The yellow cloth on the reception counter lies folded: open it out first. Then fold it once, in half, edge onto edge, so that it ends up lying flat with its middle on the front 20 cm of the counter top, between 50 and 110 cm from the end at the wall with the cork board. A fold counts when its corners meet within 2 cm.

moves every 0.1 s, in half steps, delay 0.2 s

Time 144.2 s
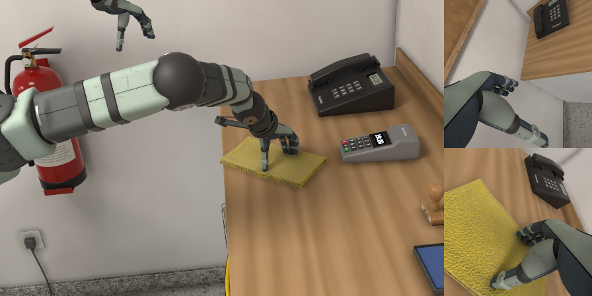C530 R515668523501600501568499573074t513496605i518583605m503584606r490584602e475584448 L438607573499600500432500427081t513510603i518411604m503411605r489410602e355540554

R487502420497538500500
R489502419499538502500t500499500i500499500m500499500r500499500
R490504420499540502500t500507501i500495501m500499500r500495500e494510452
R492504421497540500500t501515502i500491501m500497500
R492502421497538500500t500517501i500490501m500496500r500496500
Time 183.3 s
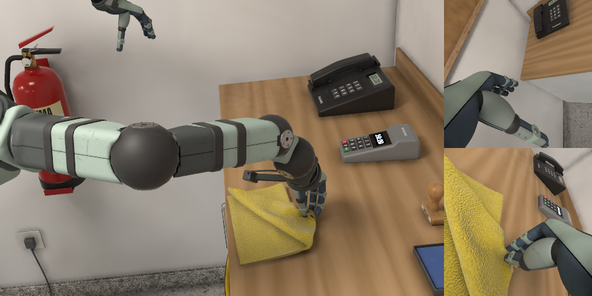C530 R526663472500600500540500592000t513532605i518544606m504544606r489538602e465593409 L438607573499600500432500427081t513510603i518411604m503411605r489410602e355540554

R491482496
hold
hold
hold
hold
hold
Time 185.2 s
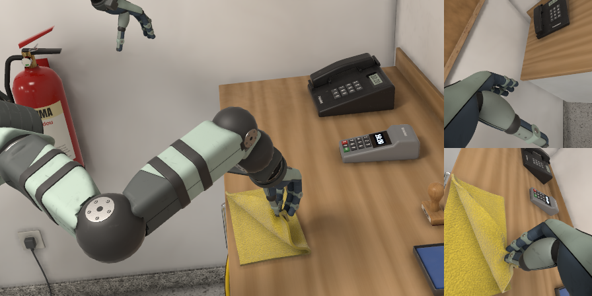C530 R513655460499600499562502579000t512532605i518543606m504544606r489538602e453612395 L438607573499600500432499427081t513510603i518411604m503411605r489410602e355540554

R486506488497534500500e491498491
R486508488497534500500e495492494
R485506490499534502500e496490495
R486506488499534502500e500486497
R486508488497532500500t508543470e501482496
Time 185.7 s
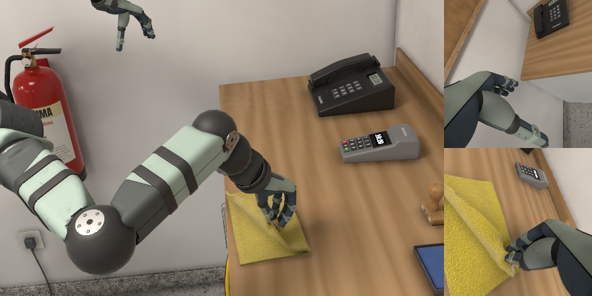C530 R510657456497600498584504554000t512532605i518543606m504544606r489538602e450613393 L438607573499600500432500427081t513510603i518411604m503411605r489410602e355540554

R477514481499522502500e490494490
R470518474500510500500e472506478
R471520472e467508477
R476514478
R486506488
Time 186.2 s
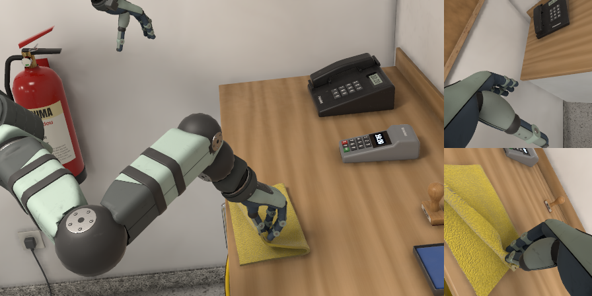C530 R504661451495600498593505536000t512533605i518543606m504544606r489538602e445612389 L438607573499600500432499427081t513510603i518411604m503411605r489410602e355540554

hold
R497500500
hold
hold
hold
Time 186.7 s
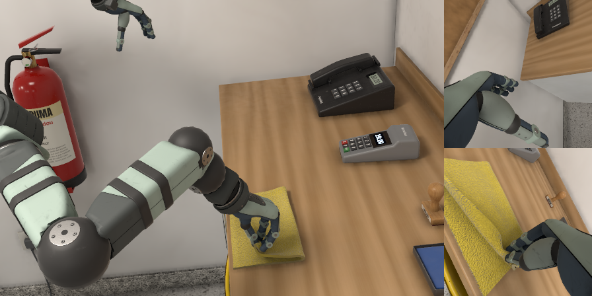C530 R502663449495600498593505537000t512533605i518543606m504544606r489538602e443613388 L438607573499600500432500427081t513510603i518411604m503411605r489410602e355540554

hold
R491500499
R484502499
R480504498
R480504498e492496494
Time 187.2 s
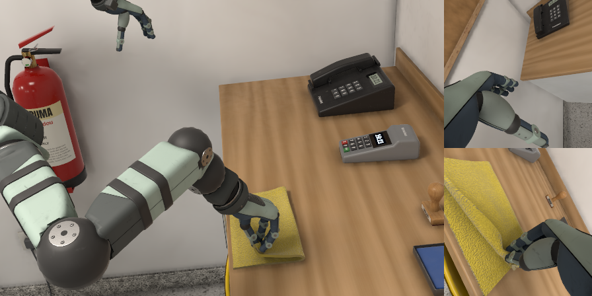C530 R501664449495600498593505537000t512533605i518543606m504544606r489538602e442614387 L438607573499600500432500427081t513510603i518411604m503411605r489410602e355540554

R480504498e491490491
R484504499e491494491
R488502499e497496498
hold
hold
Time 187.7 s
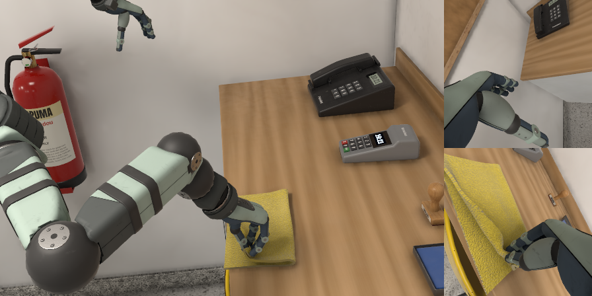C530 R497665448495600498593505536000t512533605i518543606m504544606r489538602e440613385 L438607573499600500432500427081t513510603i518411604m503411605r489410602e355540554

hold
Rt507539474i497476486m501487492r500502500
Rt504523488i498489494m500496496r500508501
Rt502500498i499508500m500507499r500511500
Rt502491500i500512500m501510500r500511500
Rt502490500i501511499m501510500r501508499
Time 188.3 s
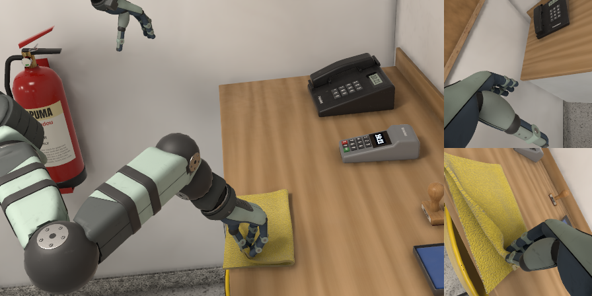C530 R497665448495600498593505537000t511533604i517545605m503547605r489544602e440613385 L438607573499600500432500427081t513510603i518411604m503411605r489410602e355540554

Rt501490501i501508499r500507500
Rt500496500i500502500m500502500
Rm500499500
R498492499t500497500i500503500m500503500r500505500
R498480499t500493500i500506500m500507500r500508500
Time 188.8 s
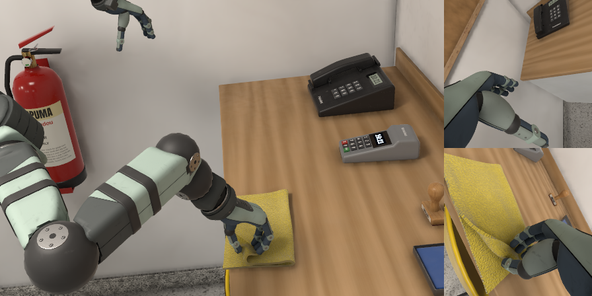C530 R497665448495600498593505537019t513523604i518556605m504555605r489554602e440613385 L438607573499600500432500427081t513510603i518411604m503411605r489410602e355540554

R497468500t500490500i500510500m500510500r500511500e507482500
R496460502t500489500i500511500m500511500r500512500e512470504
R496454509t500488500i500511500m500511500r500512500e518466505
R497448518500498500500t500488500i500511500m500511500r500511500e525468513
R496442527500496500500t500489500i500510500m500511500r500510500e530466516
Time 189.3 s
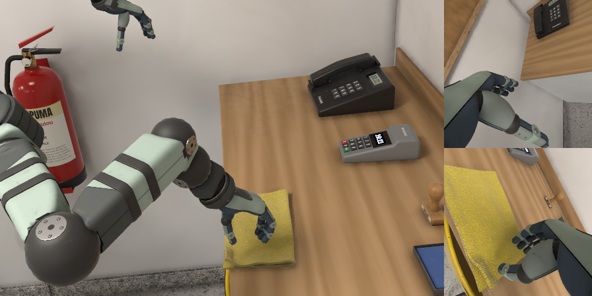C530 R497657449495600498593505537044t513511604i518568605m504568605r489569602e442608386 L438607573499600500432500427081t513510603i518411604m503411605r489410602e355540554

R496436537500496500500i500507500m500507500e540460526
R495442538500496500500e540460526
R495458528e525466520 Le503504500
R497476515500498500500e512478514
R497488505e505490506
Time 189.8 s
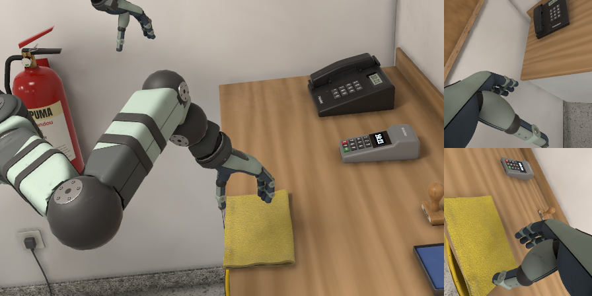C530 R496643457495600498592505539065t513500604i518578605m504578605r489579602e450598391 L438607573499600500432500427081t513510603i518411604m503411605r489410602e355540554

Re500498503
hold
hold
hold
hold
